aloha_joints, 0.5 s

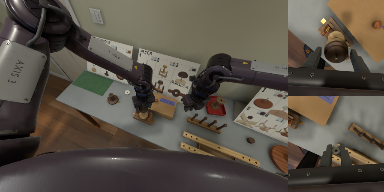R joints 99 54 -112 119 -75 -3 139, 398 -219 215, 0 0 -100, 25 -97 0, 17. L joints 109 3 -135 100 -43 11 -152, 420 21 157, -1 0 -100, 39 -92 0, 65. Torso joints 855. Base. Head 3 57. Camera 125 1 752, 54 3 -84, 5 -100 0
[1.899, 0.047, -2.361, 1.753, -0.758, 0.199, -2.659, 0.59, 1.724, 0.940, -1.956, 2.075, -1.302, -0.048, 2.427, 0.15, 0.855, 0.000, 0.000, 0.000, 0.053, 1.001]

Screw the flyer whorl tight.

[1.908, 0.041, -2.368, 1.762, -0.749, 0.192, -2.705, 0.60, 1.724, 0.942, -1.956, 2.077, -1.302, -0.049, 2.427, 0.00, 0.855, 0.000, 0.000, 0.000, 0.053, 1.001]
